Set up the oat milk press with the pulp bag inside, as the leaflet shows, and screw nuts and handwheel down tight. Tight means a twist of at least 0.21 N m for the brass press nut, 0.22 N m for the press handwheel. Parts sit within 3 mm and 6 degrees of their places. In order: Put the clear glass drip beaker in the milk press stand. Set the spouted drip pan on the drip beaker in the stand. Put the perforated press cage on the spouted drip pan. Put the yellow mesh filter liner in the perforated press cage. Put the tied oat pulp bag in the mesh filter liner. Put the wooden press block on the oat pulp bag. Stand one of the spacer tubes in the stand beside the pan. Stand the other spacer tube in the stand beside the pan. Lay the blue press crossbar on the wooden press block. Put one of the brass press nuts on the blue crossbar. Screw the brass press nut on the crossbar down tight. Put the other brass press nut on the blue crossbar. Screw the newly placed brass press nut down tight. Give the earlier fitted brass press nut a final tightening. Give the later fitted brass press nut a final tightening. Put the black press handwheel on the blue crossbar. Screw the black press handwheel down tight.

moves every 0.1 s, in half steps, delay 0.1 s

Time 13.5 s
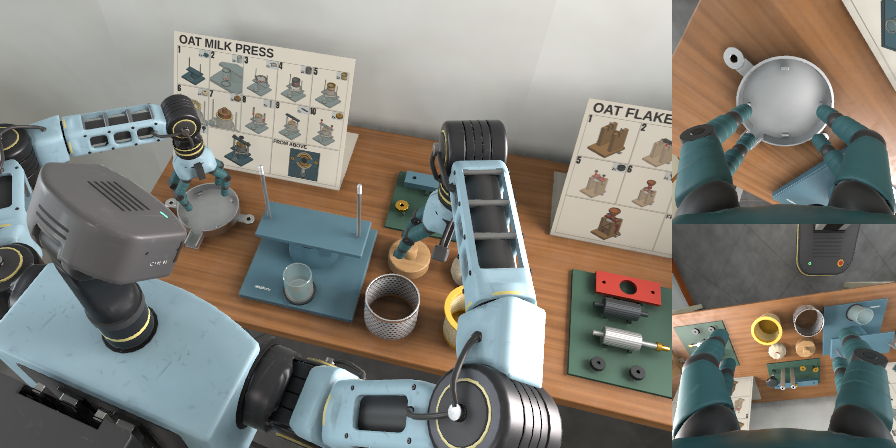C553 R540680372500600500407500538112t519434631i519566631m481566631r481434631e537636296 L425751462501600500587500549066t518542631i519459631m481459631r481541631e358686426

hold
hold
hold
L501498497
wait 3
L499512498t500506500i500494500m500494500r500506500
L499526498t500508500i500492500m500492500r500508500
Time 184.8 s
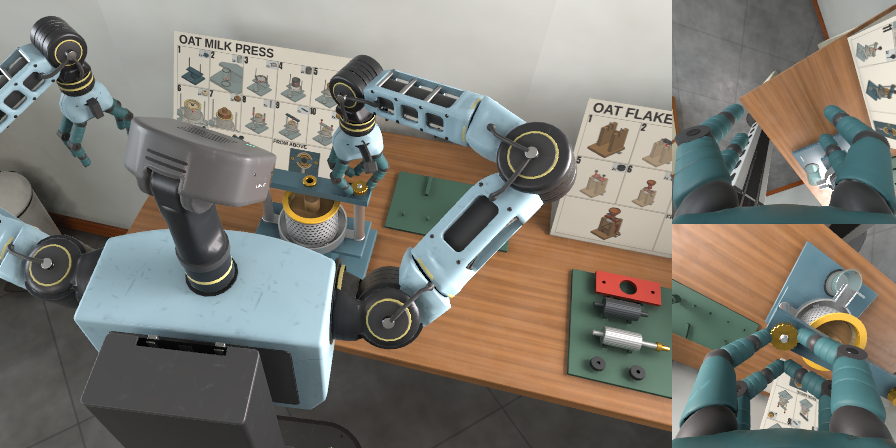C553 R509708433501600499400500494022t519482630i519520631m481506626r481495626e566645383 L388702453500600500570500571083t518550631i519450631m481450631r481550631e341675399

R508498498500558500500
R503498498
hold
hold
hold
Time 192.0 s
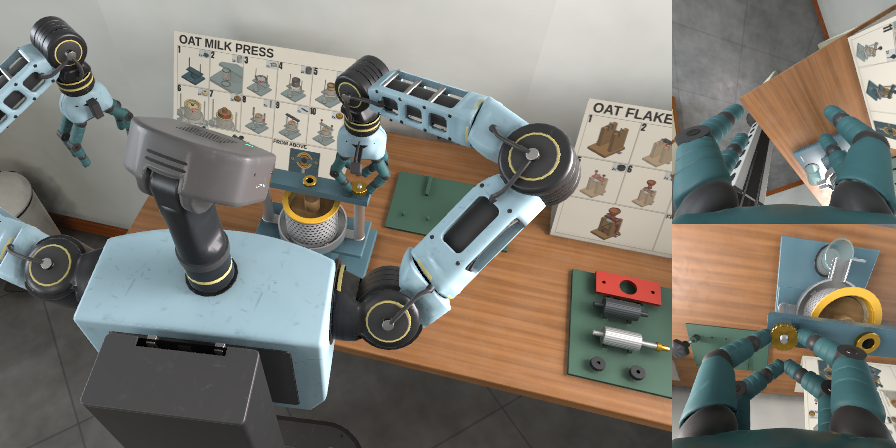C553 R510708433500600499403500524022t518481630i519519631m481505626r481494626e566644382 L388702452500600500570500571083t518550631i519450631m481450631r481550631e341675399

hold
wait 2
Rt500513496i499477490m500489495r500511495
R499498498499490498500t500504499i500492498m500496499r500504499
R493498500499450498500t500499500i500501500m500501500r500499500
R486498499500406500500t500497500i500503500m500503500r500497500
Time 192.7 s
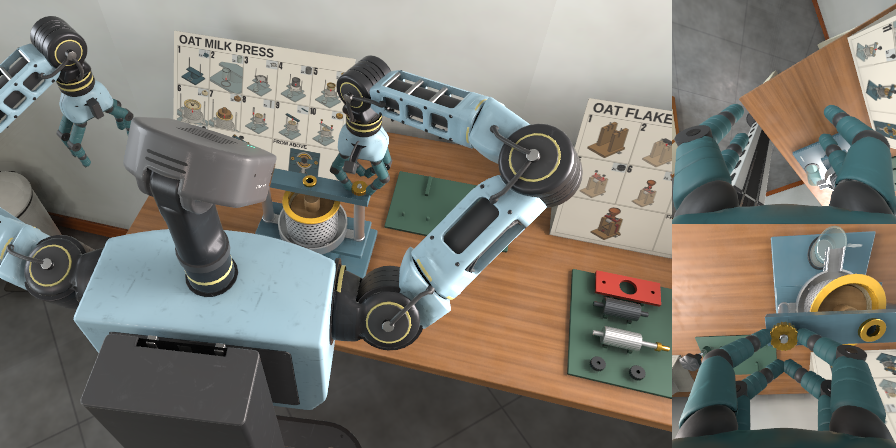C553 R511708433500600499403501526023t519480630i519520631m481506627r481494627e566644382 L388702452500600500570500571083t518550631i519450631m481450631r481550631e341675399

R482500497500370500500t500496500i500505500m500505500r500495500
R479500492501354502500t500493500i500506499m500513502r500487502e501518521
R480500486500348500500t500494500i500504500m500515503r500486503
R482498483501346502500t500498500i500502500m500513503r500487503
R488498480500346500500m500509502
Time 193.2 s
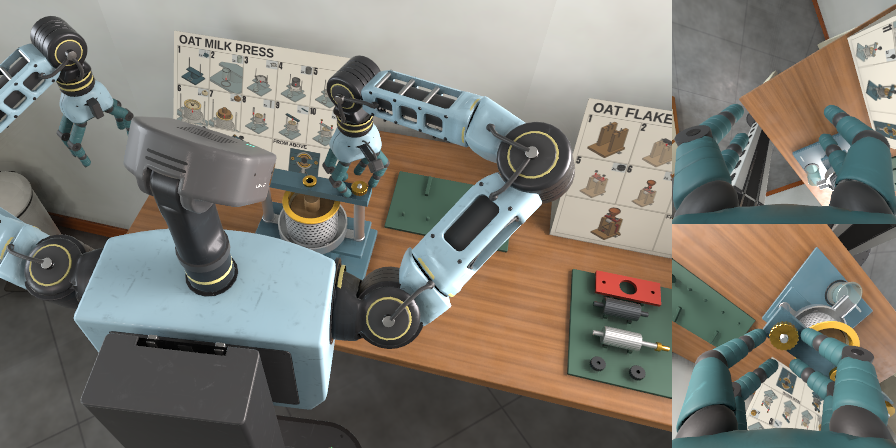C553 R507708432501600499421501438038t519472631i519526631m481519629r481481629e567648386 L388702453500600500570500571083t518550631i519450631m481450631r481550631e341675399

R491500477500348500500r500495501e511524507
R495500477500348500500m500503501r500497501e513520502
R499500475500348500500
R504500476501346502500
R509500476501346502500
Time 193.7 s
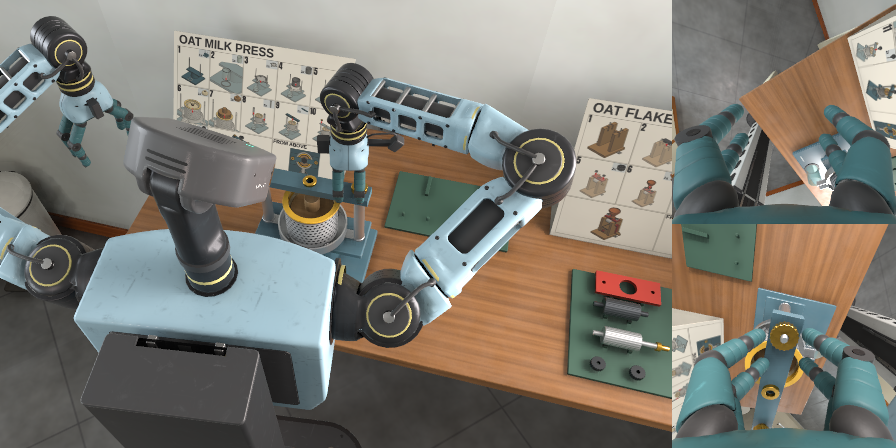C553 R505708428501600501518501402037t519473631i519527631m481526631r481475631e570653387 L388702453500600500570500571083t518550631i519450631m481450631r481550631e341675399

R515500479500346500500e523530491
R519500481500348500500e522528489
R522500486500348500500e519526489
R522500489500348500500e520528490
R523500495500346500500e516528492
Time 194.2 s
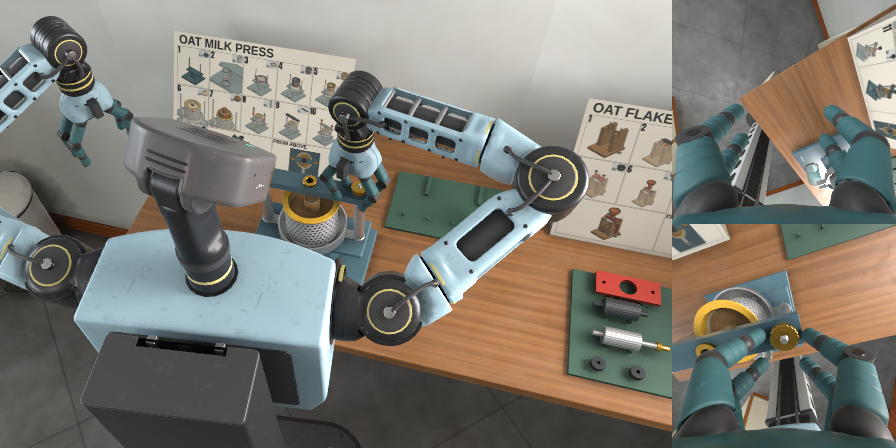C553 R508708425499600502596501471037t519473631i519527631m481526631r481474631e574659384 L388702452500600500570500571083t518550631i519450631m481450631r481550631e341675399

R523498500500346500500e513526494
R522500505500348500500e511524498
R521498511500348500500e507522503
R516500514500348500500e502518508
R513500518500346500500e500516512
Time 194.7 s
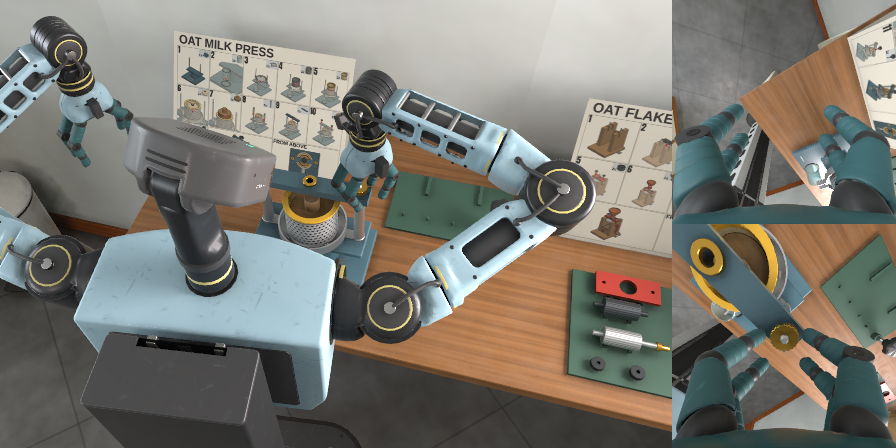C553 R512708426498600500570501571037t519473631i519527631m481526631r481474631e576664384 L388702452500600500570500571083t518550631i519450631m481450631r481550631e341675399

R509500518500346500500e496514516
R505498520502346499500e493510519
R498500520502346499500e490510522
R495500519500356500500e488508523
R494500513500396500500
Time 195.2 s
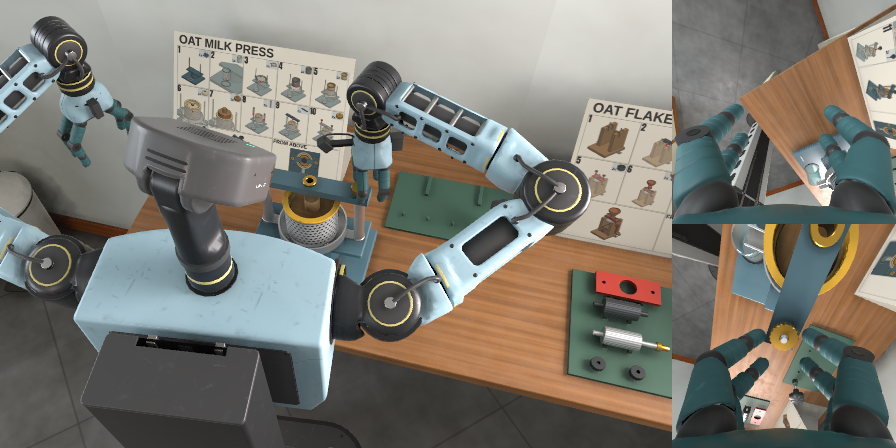C553 R514708430499600499469501595037t519473631i519527631m481526631r481474631e575667388 L388702452500600500570500571083t518550631i519450631m481450631r481550631e341675399

R496500505500442500500
hold
R501498497
hold
hold
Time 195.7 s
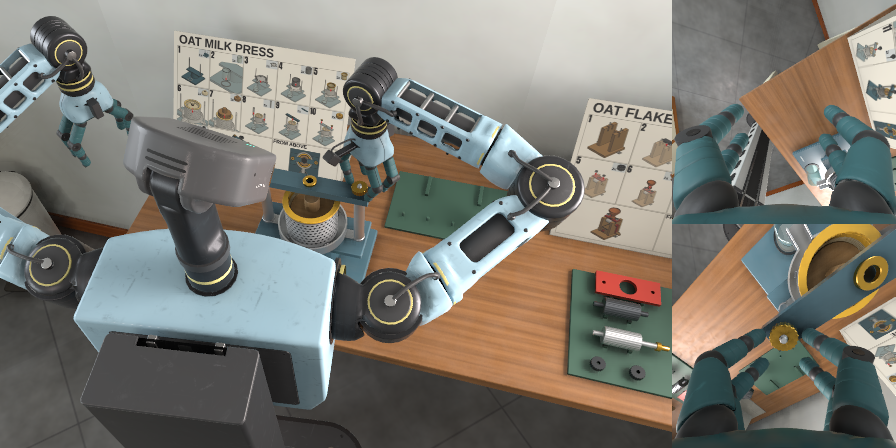C553 R513708431500600499437501578037t519473631i519527631m481526631r481474631e574667389 L388702452500600500570500571083t518550631i519450631m481450631r481550631e341675399

Rt500511501i500488500m500488500r500512500
R501500497500502500500
Rt500508500i500492500m500492500r500507500
R502500496500510500500t500504498i500491497m500493497r500507497
R504500491500550500500t500511495i500480492m500485493r500515493
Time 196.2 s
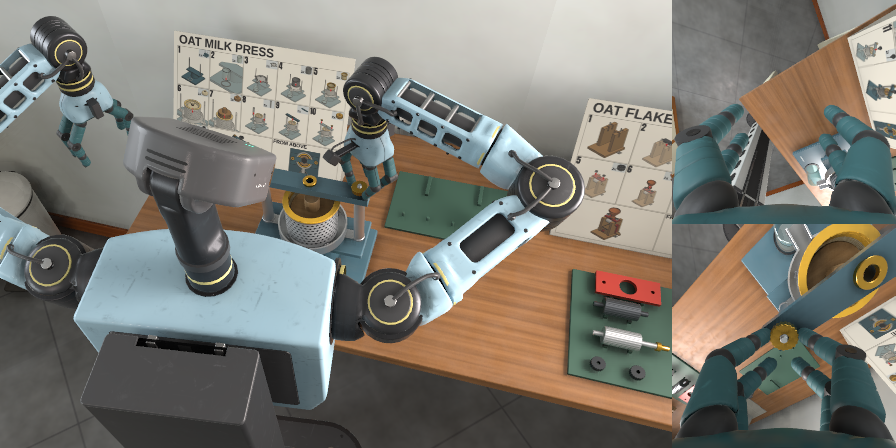C553 R513708431500600499439501579025t519480632i519521632m481515631r481485631e574667389 L388702452500600500570500571083t518550631i519450631m481450631r481550631e341675399

R507500484500596500500t500518491i500470485m500476487r500524487
R505500478500632500500i500472486m500481489r500519489e511492479
R503498475500648500500t500520492i500470486m500485492r500515492e510488478
R498498473500652500500e506484480
R493498476500654500500
